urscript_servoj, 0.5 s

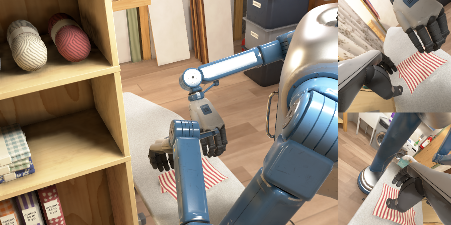R joints 27 59 -50 109 96 -89 -99, 447 -312 1002, -3 2 -100, -73 68 3, 60, tips 21 26 176, 30 107 178, 5 107 178, -18 107 173, -39 110 155. L joints 22 16 -56 117 17 -81 22, 525 -106 1020, -3 2 -100, -74 67 3, 59, tips 21 -27 177, 30 -107 178, 6 -107 178, -18 -108 173, -39 -111 155. Torso joints 642. Camera 84 985 2028, 32 -78 -54, -93 -36 -5
servoj([0.4768, 1.0274, -0.8667, 1.8990, 1.6835, -1.5490, -1.7316]) # right
rq_move(143) # right
set_thumb([0.021, 0.026, 0.176]) # right
set_index([0.030, 0.107, 0.178]) # right
set_middle([0.005, 0.107, 0.178]) # right
set_ring([-0.018, 0.107, 0.173]) # right
set_little([-0.039, 0.110, 0.155]) # right
servoj([0.3919, 0.2788, -0.9725, 2.0362, 0.2897, -1.4100, 0.3816]) # left
rq_move(145) # left
set_thumb([0.021, -0.027, 0.177]) # left
set_index([0.030, -0.107, 0.178]) # left
set_middle([0.006, -0.107, 0.178]) # left
set_ring([-0.018, -0.108, 0.173]) # left
set_little([-0.039, -0.111, 0.155]) # left
set_torso([0.642])

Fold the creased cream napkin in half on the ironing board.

servoj([0.4212, 1.0882, -0.8036, 1.8777, 1.7236, -1.4089, -1.6064]) # right
set_index([0.030, 0.106, 0.178]) # right
servoj([0.4073, 0.2254, -0.9712, 1.9607, 0.2535, -1.3904, 0.4047]) # left
rq_move(171) # left
set_thumb([0.021, -0.034, 0.177]) # left
set_index([0.030, -0.101, 0.178]) # left
set_middle([0.006, -0.101, 0.178]) # left
set_ring([-0.018, -0.101, 0.173]) # left
set_little([-0.039, -0.106, 0.155]) # left
